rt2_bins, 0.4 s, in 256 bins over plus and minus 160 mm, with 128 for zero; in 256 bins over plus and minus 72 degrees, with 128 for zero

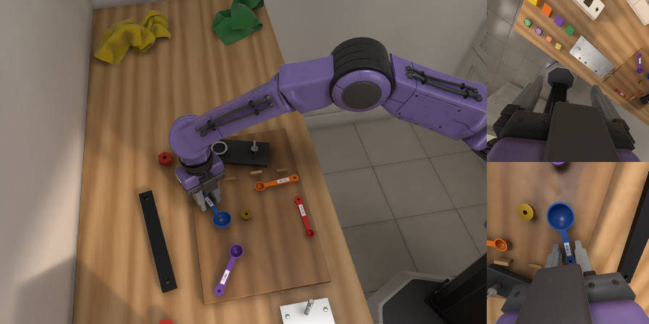R 491 -584 30, 1 16 -99, 100 -5 0, 28. L 525 -21 346, 0 0 -100, 0 -100 0, 94. Base. Camera 681 -154 848, -32 -47 -82, -81 59 -2

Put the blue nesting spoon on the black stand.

0 128 128 128 128 128 128 254 128 128 128 128 128 128 0 128 128 128
